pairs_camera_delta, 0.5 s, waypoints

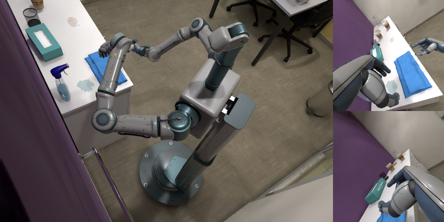R -295 -391 1500, -91 30 -27, -38 -87 30, 23, tips 16 19 122, 15 76 123, 6 36 86, -9 31 79, -18 32 70. L -277 -270 1255, -10 49 87, 69 66 -29, 55, tips 15 -13 122, 21 -83 123, 4 -83 123, -12 -83 120, -28 -84 106. Camera 2075, 15 -48 -87

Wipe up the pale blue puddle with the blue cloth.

R: position x=+0 y=+0 z=+0 grip=+1 thumb thumb_x=+0 thumb_y=+0 thumb_z=+0 index index_x=+0 index_y=+0 index_z=+0 middle middle_x=+0 middle_y=+0 middle_z=+0 ring ring_x=+0 ring_y=+0 ring_z=-1 little little_x=+0 little_y=+0 little_z=+0 | L: position x=-28 y=+9 z=+138 rotation rx=-0.2 ry=+2.3 rz=+8.8 grip=-1 thumb thumb_x=+0 thumb_y=+0 thumb_z=+0 index index_x=+0 index_y=-1 index_z=+0 middle middle_x=+0 middle_y=+1 middle_z=+0 ring ring_x=+0 ring_y=-1 ring_z=+0 little little_x=+0 little_y=+0 little_z=+0
